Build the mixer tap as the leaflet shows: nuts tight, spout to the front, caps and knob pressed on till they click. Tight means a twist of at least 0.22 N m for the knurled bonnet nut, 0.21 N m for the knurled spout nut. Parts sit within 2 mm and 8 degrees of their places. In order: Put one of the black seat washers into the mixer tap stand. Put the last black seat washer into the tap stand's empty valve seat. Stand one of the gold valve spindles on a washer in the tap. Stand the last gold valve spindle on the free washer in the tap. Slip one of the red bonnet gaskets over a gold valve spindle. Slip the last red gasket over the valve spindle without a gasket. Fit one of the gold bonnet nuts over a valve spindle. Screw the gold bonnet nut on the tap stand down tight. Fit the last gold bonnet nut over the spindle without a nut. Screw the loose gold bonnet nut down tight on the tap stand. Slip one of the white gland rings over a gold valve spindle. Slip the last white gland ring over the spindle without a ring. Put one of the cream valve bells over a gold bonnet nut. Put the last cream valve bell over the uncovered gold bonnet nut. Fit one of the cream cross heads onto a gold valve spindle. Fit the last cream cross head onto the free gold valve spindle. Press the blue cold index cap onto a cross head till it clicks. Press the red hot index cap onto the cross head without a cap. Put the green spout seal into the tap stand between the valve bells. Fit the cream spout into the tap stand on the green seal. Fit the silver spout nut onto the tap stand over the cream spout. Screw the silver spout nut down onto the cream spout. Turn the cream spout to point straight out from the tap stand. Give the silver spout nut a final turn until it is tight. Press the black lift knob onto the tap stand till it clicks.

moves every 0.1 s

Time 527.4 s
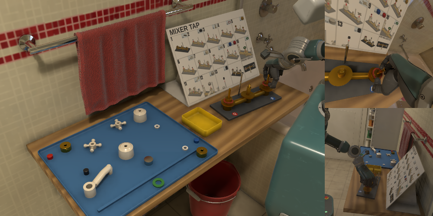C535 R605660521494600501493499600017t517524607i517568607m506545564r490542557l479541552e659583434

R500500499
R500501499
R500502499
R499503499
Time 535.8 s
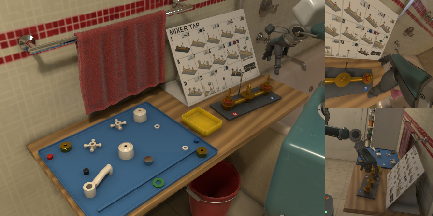C535 R603637519494600501493499600096t516489623i523604625m506600625r490540566l479539559e662582430

hold
Rm500504500
hold
R499499499t500501500
R498499497
R495499494500502499500t500502500i500503499m500499500
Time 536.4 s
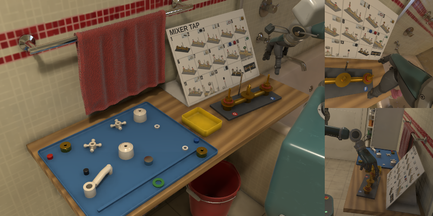C535 R603637519494600501493499600096t515489623i523601626m506606625r490540566l479539559e662582430

R491499489500504499500
R487499484500505499500t500502501i500502499m500497500
R482498478500506499500i500501500m500497500
R477497473499507499500t500504501i501500500e498503504
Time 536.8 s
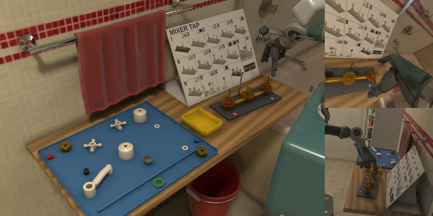C535 R599637513495600501500499600096t515490624i523601626m506604625r490540566l479539559e662581430

R474497469499509499500t500505501i501502499
R473497468499509499500t500508502i500499501m500497501r500500498l500500499
R473498468500509499500t500502500i500498500m500495500r501500500l500500501
R473498469499509499500t500501500i500499500m500499500l500500501
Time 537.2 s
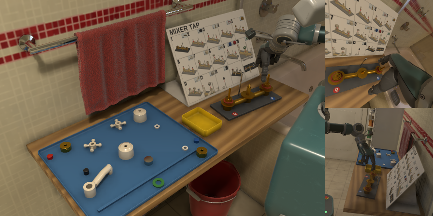C535 R588636501496600501512499599089t515497625i524601626m506600626r490540565l479539559e660582433

R473497469499510498500t500504500i500497500m500498500r500500498l500500499
R474496469499510498500t499501499i500502498m500496500r499500500l500499500
R474497469499509499500t500502499i500498498l500499500
R473498468499509499500t500502499i500497498m500495500l500500501
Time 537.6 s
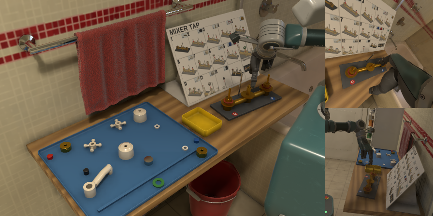C535 R578634488498600501526499597082t515499624i523596627m506596625r490540565l479538559e653584442

R473499468499509499500t500504500m500495500r500500501
R473500469499510499500t500505500i500505499m500497500
R473502469499510499500t500510501i500502501m500494500r500500498l501501498
R473503470499509499500t500504500i500496500m500496500r501500500l501500500
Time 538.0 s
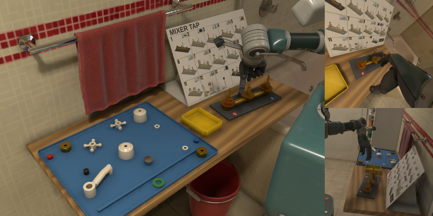C535 R567635476499600501539500592074t515505624i523596626m506591625r490540566l479539559e640589453

R478503475499507499500i500496500m500496500
R485503482499505499500t500498500i500497500m500499500r500500501
R490503486500503500500t500504500i500503500m500497500r500500499l500500499
R491502487500503500500t500499500i500500499m500499500r499500500l499500500
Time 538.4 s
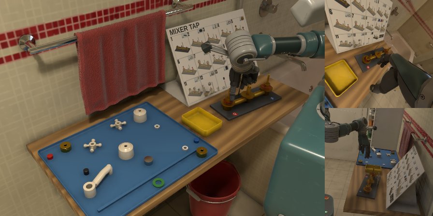C535 R560636468500600500546500589068t515507625i523592626m506587625r490540566l479539559e629591459

R491501487500503500500t500499500i500498499m500501500
R487502484500505500500t500499500m500499500r500500501l500500501
R481504476500507500500t500499500i500499500m500499500e466473511
R476505470500509500500t500505500i500498501m500497500r500500499l501500499e455471512
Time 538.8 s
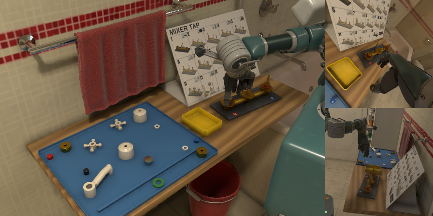C535 R554638462500600500552500585066t515507625i523590625m506586625r490540566l479539560e619584463

R474504468500509500500t500501500i500496500r499500500l501500500e450476510
R475506467499509500500t500504500i500495500m500497500r499500500e449480507
R475507468499509500500r500500501e447477502
R475507468500509500500t500504500i501495500m500497500e446474497
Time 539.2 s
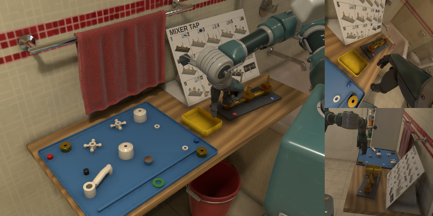C535 R544640449500600500563500578059t515510625i523585625m506583625r489540566l479539560e597573466

R474506469500509500500t500502500i500498500r501500500e446476493
R475507471500509500500t500506499i500496500m500496499r500500497l500500498e451486493
R478512474499508500500t500502500i500497500m500498500r500500499l499500500e458498494
R484520479499506500500t500503500m500498500l500500499
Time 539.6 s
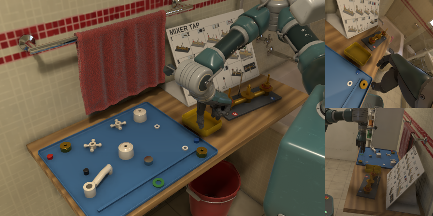C535 R534644438500600501572499569050t515515624i523581625m506580625r490540565l479539559e576567463

R491529487t500499500r500500502l500500501
R497533493500502500500i500499500r500500501
R499531497t500499500
R500524498
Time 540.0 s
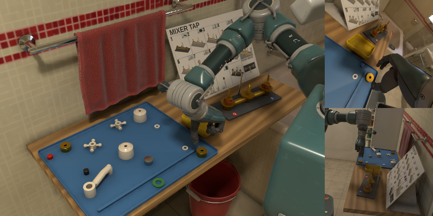C535 R531656434501600500575499567050t515514624i524579625m506579625r490540566l479539560e567574463

R500517498
R500509499
hold
hold
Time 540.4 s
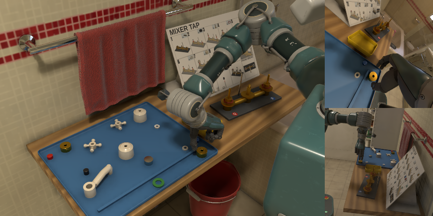C535 R531661434500600500574499567050t515514624i524579625m506579625r490540566l479539560e566577463

hold
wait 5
R500501498
R500502498
R500504498
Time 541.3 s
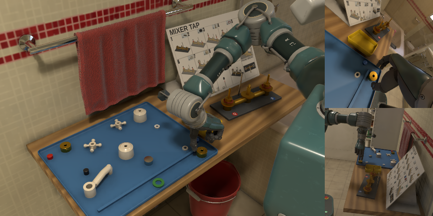C535 R531661434500600500574500567050t515514624i524579625m506579625r490540566l479539560e566577463

R500506499
R500508498
R500509498
R500510497
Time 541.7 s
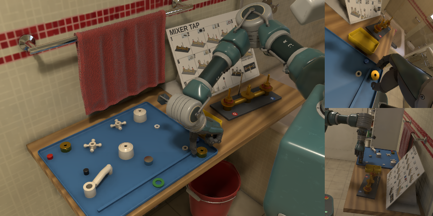C535 R531665434500600500574499567050t515514624i524579625m506579625r490540566l479539560e565579463

R500510498
R499509498
R500508499
R500506499
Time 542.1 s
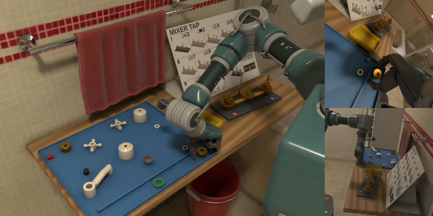C535 R531669434501600500574499567050t515514624i524579625m506579625r490540566l479539560e563581462

R500503499
hold
hold
Rt500503500i500497500m500497500
R501500499t500505500i500495500m500495500
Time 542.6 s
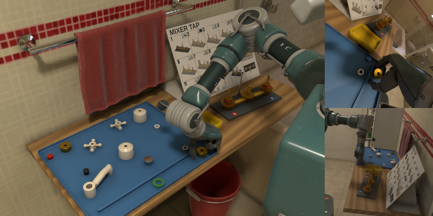C535 R531669434500600500574500567047t515515624i524578625m506577625r490540566l479539560e563582462

Ri500495500m500495500
Rt500505500i500495500m500495500
Rt500504500i500495500m500495500
Rt500504500i500495500m500495500
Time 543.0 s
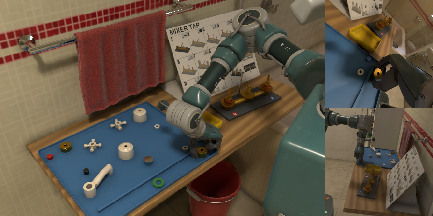C535 R531669434500600500574500567035t515521624i524571625m506571625r490540566l479539560e563582462

Rt500504500i500495500m500495500
Rt499504500i500495500m500495500
Rt499504500i500495500m500495500
Rt500502500i500499500m500499500
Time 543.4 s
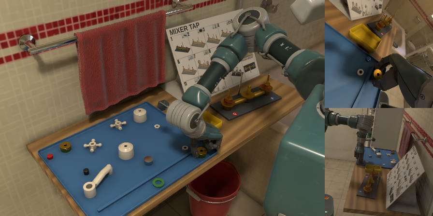C535 R531669434500600500574500567030t515523625i524567626m506567626r490540566l479539560e563582462

Rt501506499i500498499m500498499r500500499l500500499
Rt501511498i499496499m500496498r500500497l501500497
Rt501513497m500495498
Rt501513497i499493499m500493498r500500497l501501497
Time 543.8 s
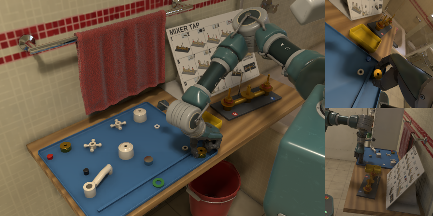C535 R531669434500600500574500567028t515524624i524567626m506567625r490540563l479539557e563582462

Rr500500497l501501497
Ri499493498
Rr500500497l500500498
hold
Rr500501497l500500498
hold
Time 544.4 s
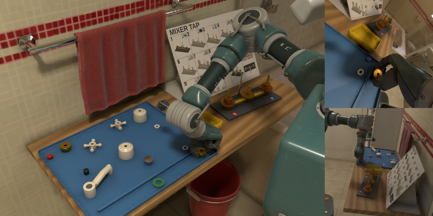C535 R531669434500600500574499567027t515524624i524567625m506567625r490540559l479540553e563582462

hold
Rr500501498l500501499
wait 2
Rr499501499l500501499
hold
R500498498
R500494498e501493500
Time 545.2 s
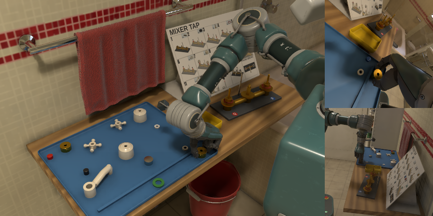C535 R531669434500600500574500567027t515524624i524567625m506567625r490542556l478542551e563582462

R500487498
R501479498
R502472500500499500500
R504468504500496500500
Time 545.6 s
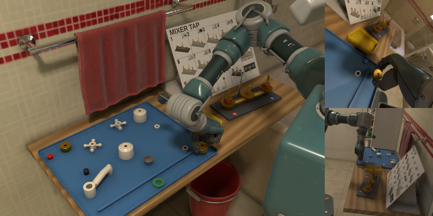C535 R531662434500600500574500567027t515524624i524567625m506567625r490542556l478542551e565577462

R505467508500493500500
R507468510500490500500
R508470512500489500500
R509472514500488500500
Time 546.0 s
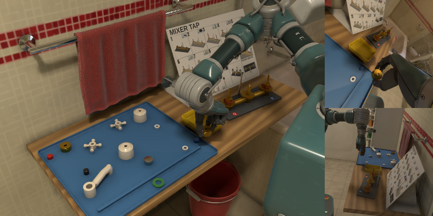C535 R534649438500600500565500576027t515524624i524567625m506567625r490542556l478542551e576570464

R509476515500487500500
R510481516501487500500
R510488518501486500500e535497501
R510494521501486500500e537501501
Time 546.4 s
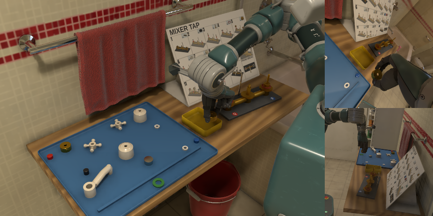C535 R538641445500600500550500587027t515524624i524567625m506567625r490542556l478542551e589567465

R510497522500485500500
R510498522500485500500
R510498521501485500500
R511499520501486500500
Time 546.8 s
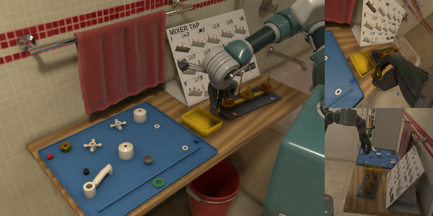C535 R542641455500600500531500595027t515524624i524567625m506567625r490542556l478542551e605570464

R511499519501486500500
R511499519501485500500
R510499519500485500500e542528490
R510499520500485500500e541531488
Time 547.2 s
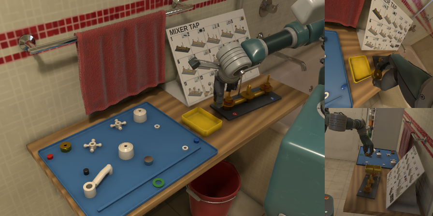C535 R546640463500600500510500599027t515524624i524567625m506567625r490542556l478542551e621578462

R510498521501485500500e539528485
R511498521501485500500
R511498521501485500500
R511498521500486501500
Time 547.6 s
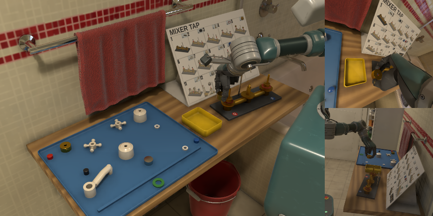C535 R550640472501600500489500599027t515524624i524567625m506567625r490542556l478542551e636588455

R511498520500486501500
R511498520500485500500
R510497520501485500500
R511498520501485500500
